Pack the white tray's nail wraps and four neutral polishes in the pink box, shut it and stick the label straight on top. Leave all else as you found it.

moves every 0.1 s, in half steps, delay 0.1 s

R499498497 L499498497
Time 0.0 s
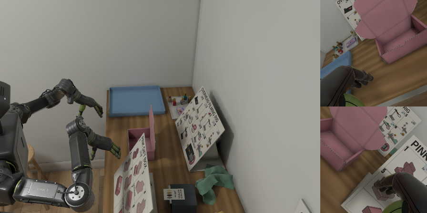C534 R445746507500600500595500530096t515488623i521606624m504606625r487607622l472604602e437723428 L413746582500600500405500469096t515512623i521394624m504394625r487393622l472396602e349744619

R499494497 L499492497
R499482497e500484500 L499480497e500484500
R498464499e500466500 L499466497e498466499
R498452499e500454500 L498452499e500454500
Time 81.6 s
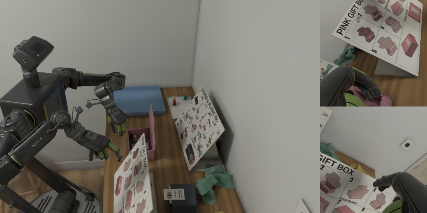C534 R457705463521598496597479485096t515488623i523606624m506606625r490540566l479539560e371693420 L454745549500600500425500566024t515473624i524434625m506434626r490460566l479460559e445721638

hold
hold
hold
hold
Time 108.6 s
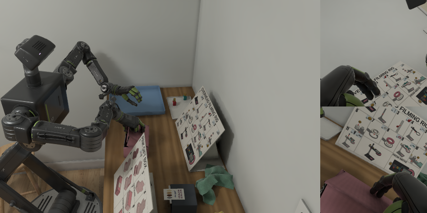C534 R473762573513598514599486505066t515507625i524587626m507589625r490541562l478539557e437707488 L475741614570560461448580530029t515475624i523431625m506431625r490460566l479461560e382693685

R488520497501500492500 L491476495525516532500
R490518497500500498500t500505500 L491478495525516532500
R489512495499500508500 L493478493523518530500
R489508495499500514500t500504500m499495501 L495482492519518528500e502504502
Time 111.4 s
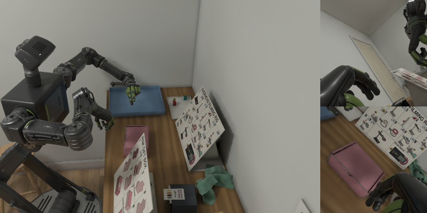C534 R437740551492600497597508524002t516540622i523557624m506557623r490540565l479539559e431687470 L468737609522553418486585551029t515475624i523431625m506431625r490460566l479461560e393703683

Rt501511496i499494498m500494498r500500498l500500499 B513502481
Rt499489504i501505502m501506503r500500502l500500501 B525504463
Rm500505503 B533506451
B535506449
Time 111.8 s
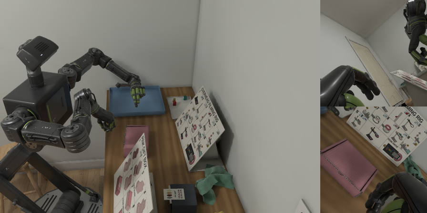C534 R446739543492600498599508514006t515537623i524558625m506559625r490540566l478539559e432687463 L482736598514553416492585552029t515475624i523431625m506431625r490460566l479461560e416704679

B531505456
B520504471
hold
hold
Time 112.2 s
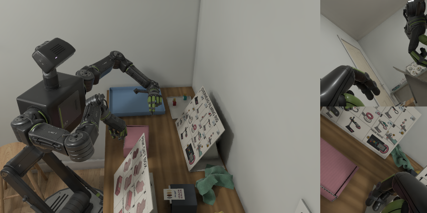C534 R456740534491600500599509505011t515534624i524560625m506560625r490540566l478539559e433687456 L497737585505553415496585553029t515475624i523431625m506431625r490460566l479461560e436703673

hold
hold
hold
hold
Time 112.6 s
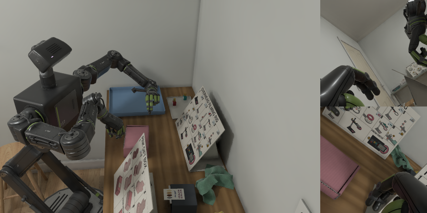C534 R454739535492600499600508505011t515534624i524560625m506560625r490540566l478539559e432687456 L495737586506553415496585553029t515475624i523431625m506431625r490460566l479461560e436703673

hold
hold
hold
hold
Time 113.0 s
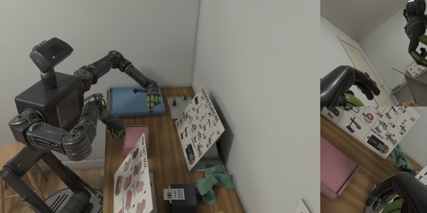C534 R454740535492600499600508505011t515534624i524560625m506560625r490540566l478539559e432687456 L495737586506553415496585553029t515475624i523431625m506431625r490460566l479461560e436703673

L509504458
L521512415
L525516399
L524518404
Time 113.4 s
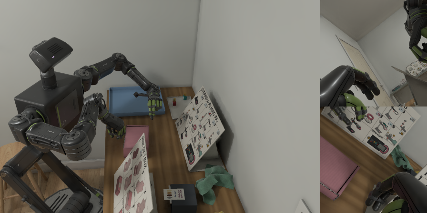C534 R454740535492600499600508505011t515534624i524560625m506560625r490540566l478539559e432687456 L499739572505553415496585553029t515475624i523431625m506431625r490460566l479461560e445707668

L521516407
L521514407
L523516406
L524520404
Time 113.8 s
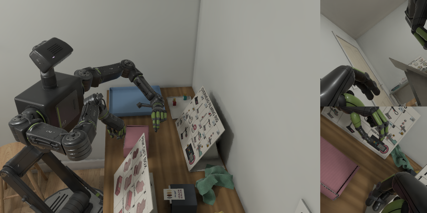C534 R454740535492600499600508505011t515534624i524560625m506560625r490540566l478539559e432687456 L505744551505553415496585553029t515475624i523431625m506431625r490460566l479461560e459713656

L524516404e555524430
L522514404
L523512406
L520516411
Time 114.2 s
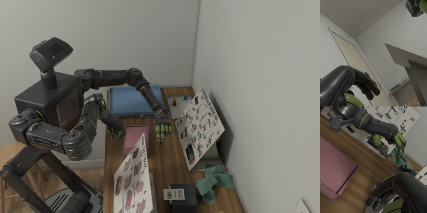C534 R454740535492600499600508505011t515534624i524560625m506560625r490540566l478539559e433687457 L511748530505553415496585553029t515475624i523431625m506431625r490460566l479461560e470719640

L514516417
L506520421
L504524426
L502526429
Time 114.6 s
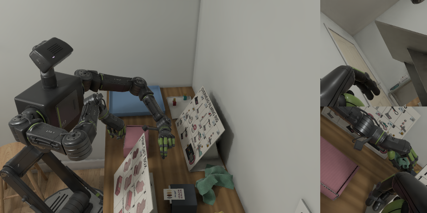C534 R454740535492600499600508505011t515534624i524560625m506560625r490540566l478539559e433687457 L513753512505553415496585553029t515475624i523431625m506431625r490460566l479461560e475725625

L503526430
L501530431
L501530431
L500526435
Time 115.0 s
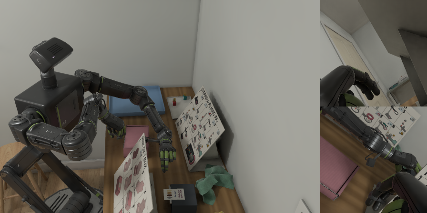C534 R454740535492600499600508505011t515534624i524560625m506560625r490540566l478539559e433687457 L514760496505553415496585553029t515475624i523431625m506431625r490460566l479461560e477731609

L499514461
L499504488
hold
hold
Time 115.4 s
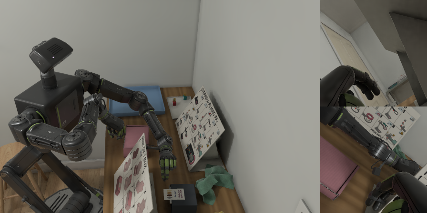C534 R454740535492600499600508505011t515534624i524560625m506560625r490540566l478539559e433687457 L515762491506553415496585553029t515475624i523431625m506431625r490460566l479461560e476733604

hold
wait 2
L501498502
hold
hold
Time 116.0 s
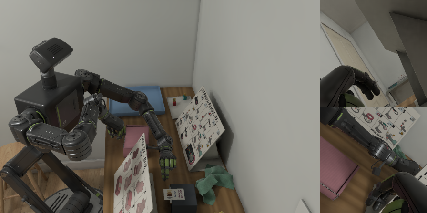C534 R454740535492600499600508505011t515534624i524560625m506560625r490540566l478539559e433687457 L515762491506553415496585553029t515475624i523431625m506431625r490460566l479461560e476733604

hold
L496512480
L498526463500498500500
L499526459500496500500
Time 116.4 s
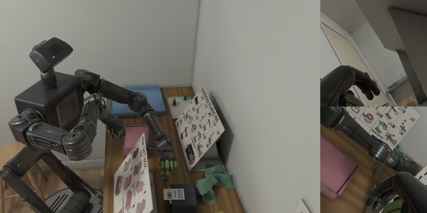C534 R454740535492600499600508505011t515534624i524560625m506560625r490540566l478539559e433687457 L515765488506553415496585553029t515475624i523431625m506431625r490460566l479461560e475735599

L501516466
L501510475
L502506479
L502502479
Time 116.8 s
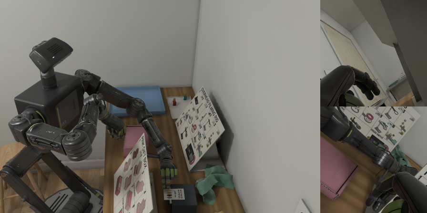C534 R454740535492600499600508505011t515534624i524560625m506560625r490540566l478539559e433687457 L516768481507553415495585553029t515475624i523431625m506431625r490460566l479461560e474736591

L503500480
L501500489
hold
hold
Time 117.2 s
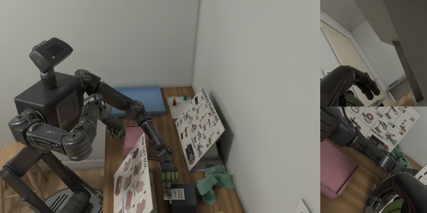C534 R454740535492600499600508505011t515534624i524560625m506560625r490540566l478539559e433687457 L517769478507553415495585553029t515475624i523431625m506431625r490460566l479461560e473736587

hold
hold
Lt500496500i500504500m500505500
hold
Lt500496500i500504500m500505500
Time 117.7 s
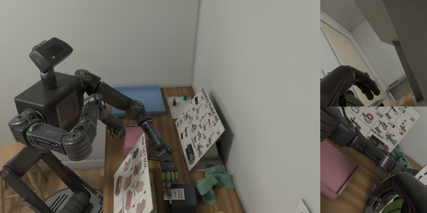C534 R454740535492600499600508505011t515534624i524560625m506560625r490540566l478539559e433687457 L517769478507553415495585553025t515474624i523433625m506433625r490460566l479461560e473736587

Lt500497500i500504500m500505500
Lt500497500i500504500m500505500
Lt500497500i500504500m500505500
Lt500497500i500505500m500506500
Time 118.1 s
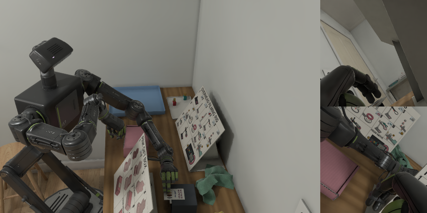C534 R454740535492600499600508505011t515534624i524560625m506560625r490540566l478539559e433687457 L517769478507553415495585553016t515470624i523438625m506440626r490460566l479461560e473736587

Lt500497500i500505500m500506500
Lt500497500i500505500m500506500
Lt500502500i500505500m500505499
Li500505500m500500499
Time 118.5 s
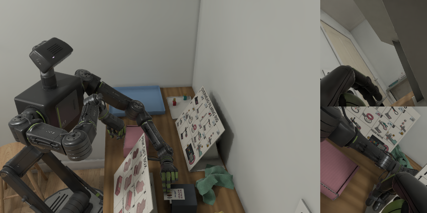C534 R454740535492600499600508505011t515534624i524560625m506560625r490540566l478539559e433687457 L517769478507553415495585552006t516466624i524444625m507446626r490460566l479461560e473736587

Li500505500
Lt500495499i500501499m499504498
Lt500491498i499501498m499506498r500500498l500500498
Lr500500497l500500497
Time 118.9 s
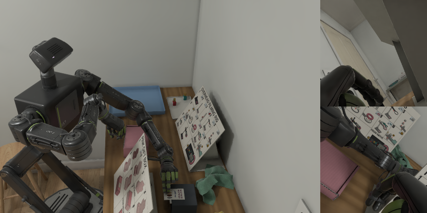C534 R454740535492600499600508505011t515534624i524560625m506560625r490540566l478539559e433687457 L517769478507553415495585552004t515466624i524447625m506446625r490460566l479461559e473736587

Lr500500497
L498498501i500501500m500505498r500500497l501500497
L496490501t500497500i500502500r500500497
L492480502t501496499i500503499m500506498r500500497l501499498
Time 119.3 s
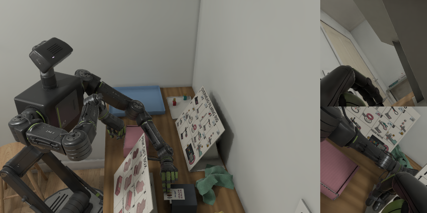C534 R454740535492600499600508505011t515534624i524560625m506560625r490540566l478539559e433687457 L517768478507553415495585553000t515462623i523448624m506448625r490460562l479461556e474736587

L492468507t501494498i499503499r500500497l500499498
L491460511500500500500t502492497i499503499l500499498
L493456519i499503499r500499498l500499498
L493456525e515474539
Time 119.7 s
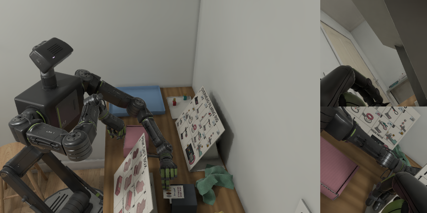C534 R454740535492600499600508505011t515534624i524560625m506560625r490540566l478539559e433687457 L515762480508553416495585553000t515461623i523448624m506450625r490460559l479460553e476733594

L492460538t501493498r500499498l500499499
L494466543r499499498l500499499
L496478530
L496490509i499504499r499499499
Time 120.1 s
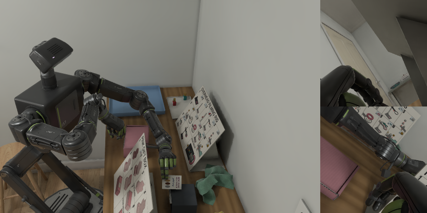C534 R454740535492600499600508505011t515534624i524560625m506560625r490540566l478539559e433687457 L514754488508553416495585553000t515461623i523448624m506450625r490459557l479459552e478729605

Lr500498499l500500499
hold
hold
hold
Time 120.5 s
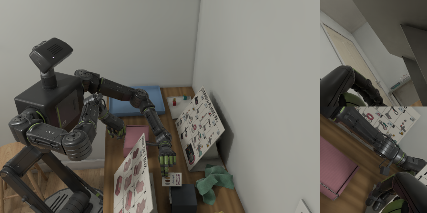C534 R454740535492600499600508505011t515534624i524560625m506560625r490540566l478539559e433687457 L514754488508553416495585553000t515461623i523449625m506450625r490457556l478458551e478729605

L486490544t502492498m499504499
L475482586
L474480603
L472484598
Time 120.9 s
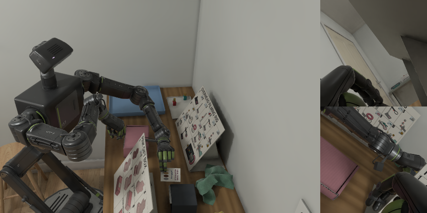C534 R454740535492600499600508505011t515534624i524560625m506560625r490540566l478539559e433687457 L511751500508553416495585553000t515461623i523449625m506450625r490457556l478458550e476727621

L471486594t502491497i500505498m500505498
L470486592500502500500
L467490589499504498500
L460494586499504496500
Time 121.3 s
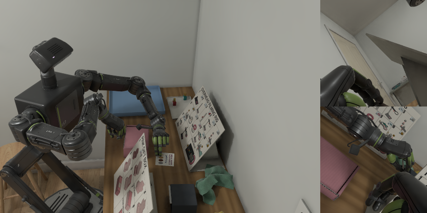C534 R454740535492600499600508505011t515534624i524560625m506560625r490540566l478539559e433687457 L505749521508553415496585553000t515461623i524449625m506451626r490457556l478458550e469723640

L452498585498506494500
L447500582498506494500
L440502580496508493500
R500502500 L433502578495508491500
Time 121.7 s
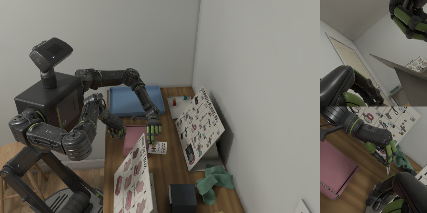C534 R454740535492600499600508505011t515534624i524560625m506560625r490540566l478539559e433687457 L495748540507551414501586551000t515461623i524449625m506451626r490457556l478458550e458719656

R513514517499496498500 L429502577497508490500
R526528534501494498500 L430504576498510492500
R535534542501494496500 L434508573496510493500
R539534541501492496500 L436512568496508493500
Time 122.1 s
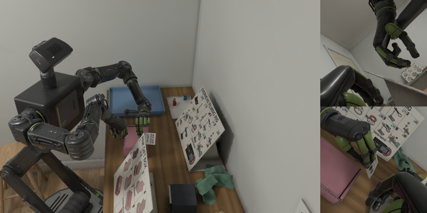C534 R459744540493600499599508508011t515534624i524560625m506560625r490540566l478539559e436691462 L480749557506548413510587549000t515461623i524449625m506451626r490457556l478458550e445713667

R541534540501492496500 L448522559498506494500
R541534540501492496500 L461532547499506496500
R540536538501492496500 L475542536
R537532535501494496500e514518535 L486544529
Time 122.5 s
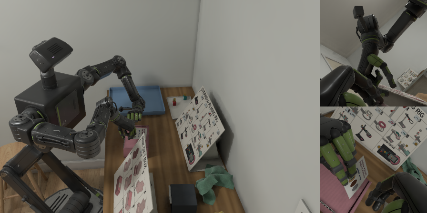C534 R468752550495600499599505514011t515534624i524560625m506560625r490540566l478539559e440697470 L470755569504546412515587547000t515461623i524449625m506451626r490457556l478458550e440710671

R521520521 L492528515
L495506504
R497498497501500498500
hold
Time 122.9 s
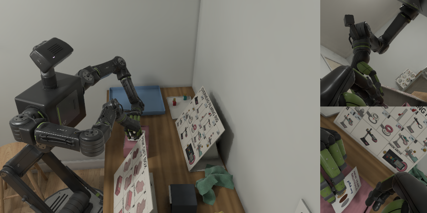C534 R473756554497600499599504516011t515534624i524560625m506560625r490540566l478539559e441698473 L468760572504546412515587546000t515461623i524449625m506451626r490457556l478458550e440711671

R498498499
hold
L497500497501496498500
R498498501 L495502491501494496500
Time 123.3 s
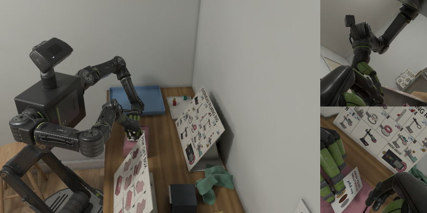C534 R473756554497600499599503516011t515534624i524560625m506560625r490540566l478539559e441698473 L468760572504547412515587547000t515461623i524449625m506451626r490457556l478458550e440711671

R497500505 L495502491501492496500
R501502510 L496502493499494496500
R502506514 L498506499499496498500
R504508513 L501510504
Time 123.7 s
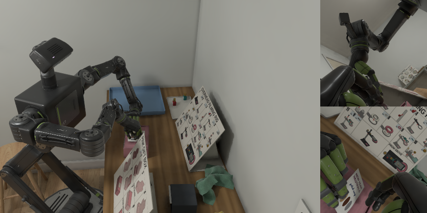C534 R473757555497600499599503516011t515534624i524560625m506560625r490540566l478539559e442699475 L468761571510546412516587547000t515461623i524449625m506451626r490457556l478458550e439712671

R502508514 L500512506
R502508514e507518517 L497512505
R501508512e504528513 L497510505e507500496
R499506511e502526514 L497508503
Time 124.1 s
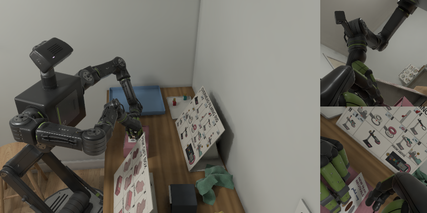C534 R474759559497600499599503516011t515534624i524560625m506560625r490540566l478539559e443703478 L468764572510546412515587548000t515461623i524449625m506451626r490457556l478458550e440713670

R500502506e503514510 L498504501t502490497e502500499
hold
L496498499
hold
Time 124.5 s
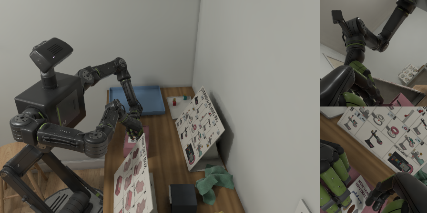C534 R474760560497600499599503516011t515534624i524560625m506560625r490540566l478539559e443705479 L468766573510546412515587548000t516461624i524449625m506451626r490457556l478458550e441713670

hold
hold
R499500498
R498500499 L498500499
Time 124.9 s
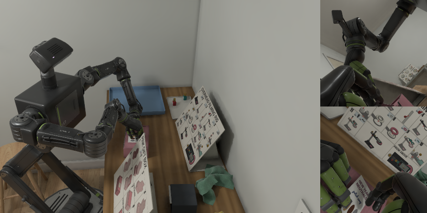C534 R474760560497600499599503516011t515534624i524560625m506560625r490540566l478539559e443705479 L468765573510547412515587548000t516461624i524449625m506451626r490457556l478458550e441713670

hold
L498498499
hold
hold
L498494499499498498500
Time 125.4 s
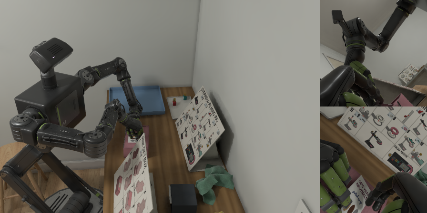C534 R474760560497600499599503516011t515534624i524560625m506560625r490540566l478539559e443705479 L468766573510546412515587548000t516461624i524449625m506451626r490457556l478458550e441713670

L495492497500494500500
L493492498500492500500
L491496498502492499500
L493500498
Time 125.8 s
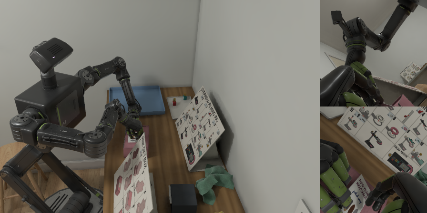C534 R474760560497600499599503516011t515534624i524560625m506560625r490540566l478539559e443705479 L468765573514547413513587548000t516461624i524449625m506451626r490457556l478458550e439711671

L498502499500498500500
hold
hold
hold
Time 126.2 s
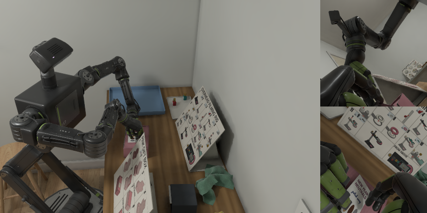C534 R474760560497600499599503516011t515534624i524560625m506560625r490540566l478539559e443705479 L468765573516547413512587549000t516461624i524449625m506451626r490457556l478458550e439712671

R496508501515500500500
R495520504529500500500
R497524503529500500500
R497520505521500500500
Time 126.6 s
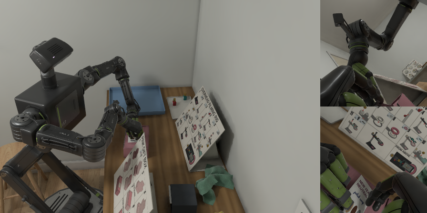C534 R474763561497599512599501516011t515534624i524560625m506560625r490540566l478539559e441712473 L468765573516547413512587549000t516461624i524449625m506451626r490457556l478458550e439712671

R497518505513500501500
R497514503 Lt502492497i498504499m500504498
R498508501 Lt501497499i499501499m500501499
L496494499t500501500i500499500m500499500
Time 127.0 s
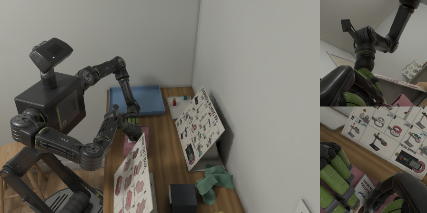C534 R474767562496598520599500517011t515534624i524560625m506560625r490540566l478539559e440716472 L468765573516547413512587549000t516461624i523449625m506451626r490457556l478458550e439712671

L496492501t500503500i501497500m500497500
L499492502t500505500i501495500m500495500
Rm500501500 L498494507t500509500i500492500m500489500r500502504l500501503
L497496511t500509501
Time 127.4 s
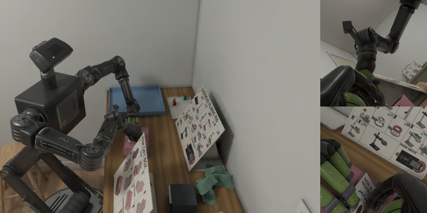C534 R474767562497598520599500517011t515534624i524560625m506560625r490540566l478539559e440716472 L468764573516547413512587549004t516465624i524445625m506446626r490457556l478458551e438711671

L498498509t499507501i500495501r500502507l501502506
L499498504t499505501r500500504l501501503
R498498501498500501500 L499498502r500500502
R499500502496500499500m501501500 L499498502t500501500r500500502l500500502
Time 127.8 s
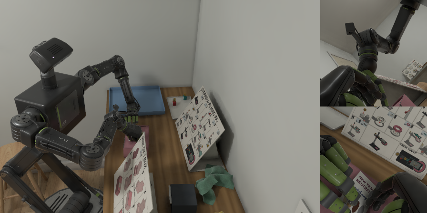C534 R474767562496598520599500517011t515534624i524560625m506560625r490540566l478539559e440716472 L468764575516547413512587549020t515474625i524439625m506439626r490459562l479461556e438710672

R499500502494500500500 L497498503t500499500
R498500501494500500500 Lr500500502
R496500501496500499500m500502501 L496498501t500498500r500500502l500500502
R496500501496500499500 L497498503t500498500
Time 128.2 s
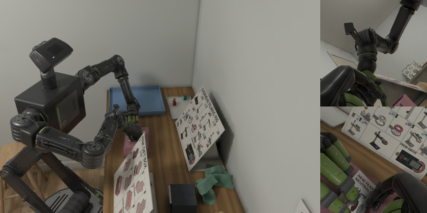C534 R474768563497599515599501517011t515534624i524560625m507560624r490540566l478539559e441715474 L468764576516547413512587549020t515474625i524439626m506438626r490459564l479461558e437710672

R498500501496500499500 L497498505t500498499r500501501
R498500501496500499500m500502502 L499498504t500498499
R498500499494500502500
R498500499494500502500 L498498501t500499500
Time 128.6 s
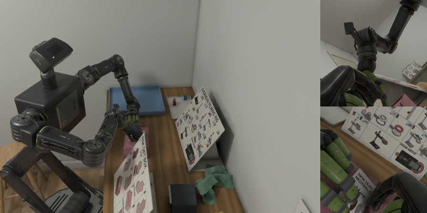C534 R474768563497599512599501517011t515534624i524560625m507560625r490540566l478539559e442713476 L468764577516547413512586549017t515471624i524439626m506438626r490460566l478461559e437709672

R498502499496500499500 L499498504
R498502499496500499500e501508510 L498498507
R498502499494500502500e499516511 L498496507
R499504498496500501500e499516511 L500498508
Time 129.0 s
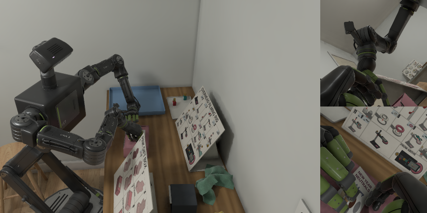C534 R474767563497600508599502517012t515534624i524560625m507560625r490540566l478539559e442714478 L467764578516547413512587549017t515470624i524439626m506438626r490460566l478461559e437708672

Rm499502501e500510506 L500500508
L498498507
hold
Rm500503502
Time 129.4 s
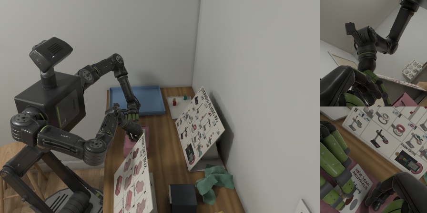C534 R474768563497600506599502517011t515534624i524560625m506560625r490540566l478539559e442715478 L468764580516547413512587549017t515470624i524439626m506438626r490460566l478461559e436708673

hold
Lt500500501
R499500496 Li500502500m500501500
R499486496498500501500e499510502 L498500501t500496499i499503499m500503499
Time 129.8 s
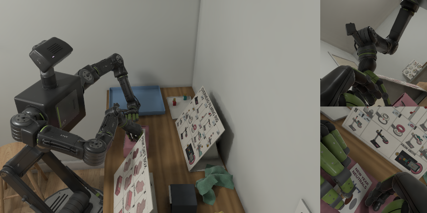C534 R474768563497600506599502517011t515534624i524560625m506560625r490540566l478539559e442715478 L468764580516547413512587549017t515470625i524439626m506438626r490460566l478461559e436708673

R503472495498498501500e499514502 L498504501t501492498i499504499m500504498r500500497l500500497
R511470501498492501500m500500499e501502504 L498506499t501490497i499504499m500505498l501500497
R516474506498484499500m500498499 L495504497i499503499r500500497
R520480511495476497500 Lt500494498i500504499m500504499r500500497l501499498
